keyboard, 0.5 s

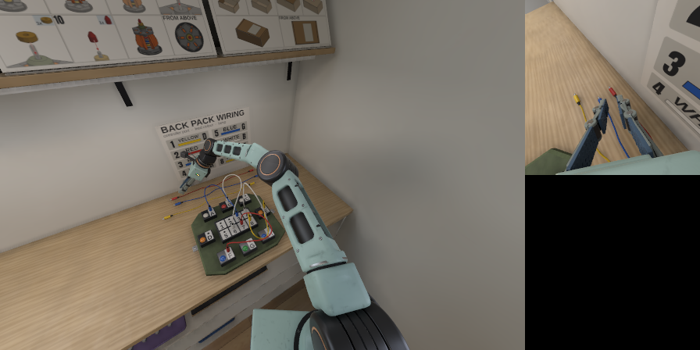R -380 608 582, -65 75 -10, -14 0 99, 21. Head 2 42. Camera 683, 0 67 74, 100 0 0

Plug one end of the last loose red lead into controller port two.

> a2 f8 w2
